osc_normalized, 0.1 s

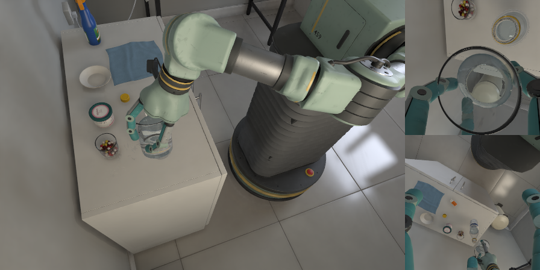R 375 -78 1335, 0 0 -100, 0 100 0, 142, tips 0 -82 147, 71 41 147, -71 41 147. L 710 191 1031, 40 4 -92, -76 -55 -35, 62, tips 0 60 151, 19 -22 149, -19 -21 149. Camera 725 486 1508, -22 -47 -86, -94 33 6

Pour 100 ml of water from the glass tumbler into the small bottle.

[0.000, -0.002, 0.000, 0.000, 0.000, 0.000, -1.00, 0.000, 0.000, 0.000, 0.000, 0.000, 0.000, 0.000, 0.000, 0.000, -0.013, -0.010, -0.002, 0.038, 0.001, -0.004, 0.33, 0.000, 0.000, 0.000, 0.000, 0.000, 0.000, 0.000, 0.000, 0.000]
